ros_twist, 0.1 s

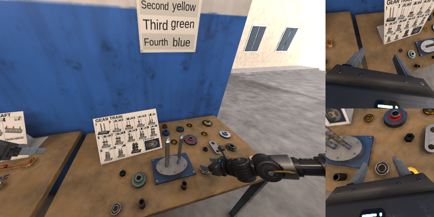R 472 -350 857, 66 24 -71, 34 -94 0, 72. L 510 412 1116, 59 -26 -77, -40 -92 0, 80. Base. Head -11 30. Camera 139 -18 1452, 85 -17 -50, -20 -98 0

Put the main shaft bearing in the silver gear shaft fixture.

right_twist: {linear: {x: -0.003, y: 0.002, z: -0.018}, angular: {x: 0.00, y: 0.00, z: 0.00}}
right_gripper: {position: 0.072}
left_twist: {linear: {x: 0.000, y: 0.000, z: 0.000}, angular: {x: 0.00, y: 0.00, z: 0.00}}
left_gripper: {position: 0.080}
cmd_vel: {linear: {x: 0.000, y: 0.000}, angular: {z: 0.00}}
head: {pan: 0.00, tilt: 0.00}
